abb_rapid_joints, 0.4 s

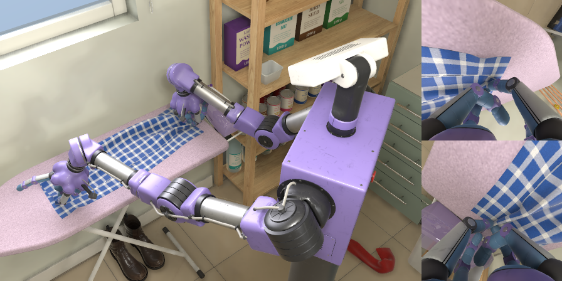R joints 36 7 77 65 -157 86, 649 -357 23, -6 -15 -99, 91 -41 1, 0, tips 0 -8 177, -26 0 113, -1 11 178, -47 0 179. L joints 60 -10 31 -1 -82 -20, 880 199 23, 42 25 -87, -56 83 -3, 0, tips 0 2 173, -25 0 114, 1 -16 181, -139 0 161. Camera -71 834 1255, 34 -64 -69, -89 -45 -2
T_ROB_R: MoveAbsJ [36.3,7.0,77.1,64.6,-157.0,86.3], vmax, fine, tool0;
T_ROB_R: g_MoveTo 0.0;
T_ROB_R: Set_thumb [0.0,-8.0,177.1];
T_ROB_R: Set_index [-25.7,-0.1,113.3];
T_ROB_R: Set_middle [-1.2,11.0,178.1];
T_ROB_R: Set_ring [-47.2,0.4,178.8];
T_ROB_L: MoveAbsJ [60.1,-9.9,30.6,-1.0,-81.6,-20.3], vmax, fine, tool0;
T_ROB_L: g_MoveTo 0.0;
T_ROB_L: Set_thumb [0.0,1.8,173.1];
T_ROB_L: Set_index [-25.4,0.1,113.9];
T_ROB_L: Set_middle [0.5,-16.4,181.2];
T_ROB_L: Set_ring [-139.3,-0.2,161.1];

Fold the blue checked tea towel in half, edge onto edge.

T_ROB_R: MoveAbsJ [33.9,7.1,84.5,67.1,-160.4,88.7], vmax, fine, tool0;
T_ROB_R: Set_thumb [0.0,-3.6,174.5];
T_ROB_R: Set_middle [-0.2,3.0,173.6];
T_ROB_L: MoveAbsJ [56.5,-9.8,40.0,1.9,-88.2,-20.7], vmax, fine, tool0;
T_ROB_L: Set_thumb [0.0,-0.1,171.9];
T_ROB_L: Set_index [-25.7,0.1,113.8];
T_ROB_L: Set_middle [0.5,-12.7,179.0];
T_ROB_L: Set_ring [-139.0,-0.2,161.2];
